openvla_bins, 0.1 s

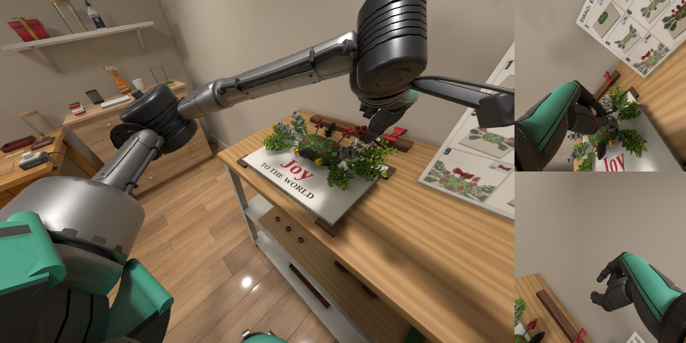R 174 -342 305, 33 30 89, 26 -94 22, 11, tips 15 29 124, 15 65 125, 6 44 74, -10 40 66, -21 39 59. L 228 -71 340, 11 50 86, -77 59 -24, 0, tips 15 -38 124, 17 -53 126, 7 -44 68, -10 -41 61, -22 -40 55. Base. Head 34 28. Camera 1171, -16 -74 -66

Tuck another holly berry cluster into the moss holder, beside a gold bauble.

128 128 128 128 128 128 28 128 128 128 128 128 128 128 128 128 128 128 128 128 128 128 124 125 133 130 115 121 0 128 128 128 128 128 128 128 128 128 128 128 128 128 128 128 128 128 128 128 128
